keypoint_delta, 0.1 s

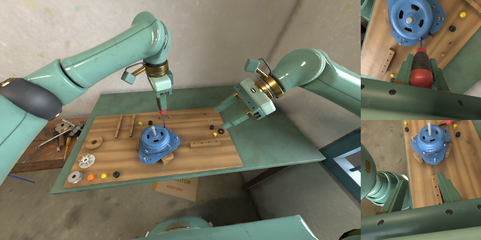R 131 277 255, -70 71 -9, -12 1 99, 58. L -69 294 337, 0 100 1, -41 -1 91, 29. Base. Camera 524, 0 75 66, 100 0 0

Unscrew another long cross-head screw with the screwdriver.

R500500500500500501500500501 L500502503502500465494499530 B500500500
